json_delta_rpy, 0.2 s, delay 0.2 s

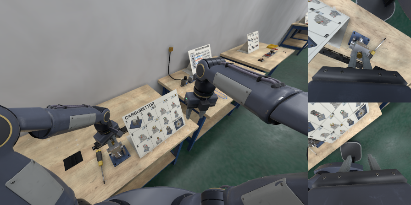R 384 -205 367, 0 0 -100, 6 -100 0, 50. L 379 198 183, 0 0 -100, -81 58 0, 17. Base. Camera 54 -6 771, 72 -4 -69, -6 -100 0

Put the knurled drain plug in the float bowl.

{"left": {"position": {"x": -0.1, "y": -0.2, "z": 0.5}, "rotation": {"roll": -0.1, "pitch": 0.0, "yaw": -18.3}, "grip": 0.11}}
